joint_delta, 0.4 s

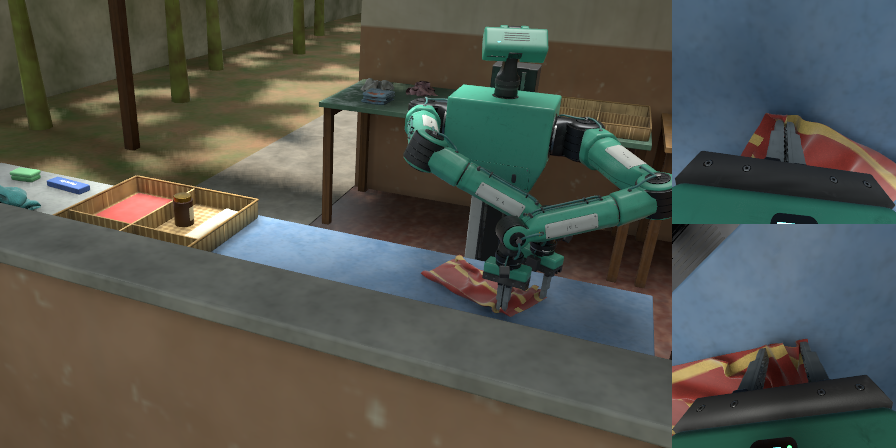R joints 94 -14 -112 80 99 -69 116, 464 209 14, -1 -1 -100, 41 91 -2, 45. L joints 87 33 -103 96 86 -76 -124, 597 145 21, 1 1 -100, -14 -99 -1, 2. Torso joints 564. Base. Camera 2111 305 903, -84 -35 -41, -40 92 2

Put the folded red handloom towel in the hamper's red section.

R498498498498495504502506 L500500500499500500500501 B500500500
